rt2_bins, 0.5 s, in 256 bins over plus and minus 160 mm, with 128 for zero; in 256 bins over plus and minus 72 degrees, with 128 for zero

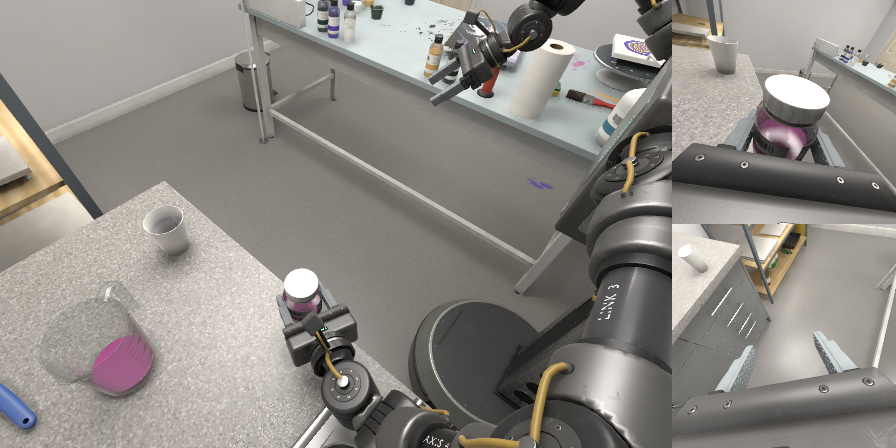R 496 15 230, 59 38 -71, 57 -82 4, 80. L 416 551 75, 88 -39 -26, -40 -91 0, 65. Camera 178 752 652, 40 -50 -77, -75 -66 3

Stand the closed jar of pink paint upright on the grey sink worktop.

0 128 128 128 128 128 128 70 120 168 100 128 128 133 119
